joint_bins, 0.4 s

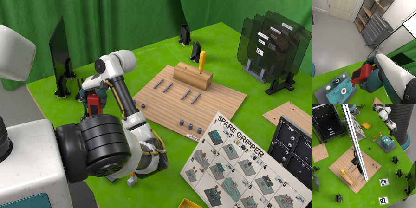R joints 22 28 109 57 -97 -29, 479 -268 288, -1 2 -100, 64 76 1, 38, tips 8 20 124, 22 70 125, 5 74 126, -12 64 122, -28 67 109. Torso joints 461. Base. Camera -435 -99 1088, 69 -31 -66, -38 -92 3

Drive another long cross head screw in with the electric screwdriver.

139 115 115 116 123 121 60 128 128 129 128 128 128 128 129 128 128 128 128 128 128 128 128 128 128 128
